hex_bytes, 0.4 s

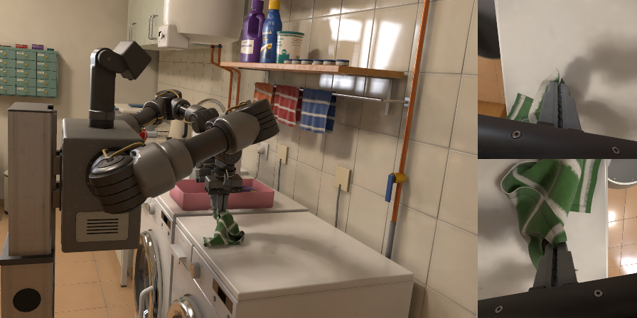R -20 442 1448, -1 99 17, -93 5 -36, 3. L -45 442 1540, 14 96 -22, 93 -5 37, 2. Base. Camera 1375, 2 18 98, 100 -8 0

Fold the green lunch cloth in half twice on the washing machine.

8047A4754800800800FFF7C683276A800800800F56800800800
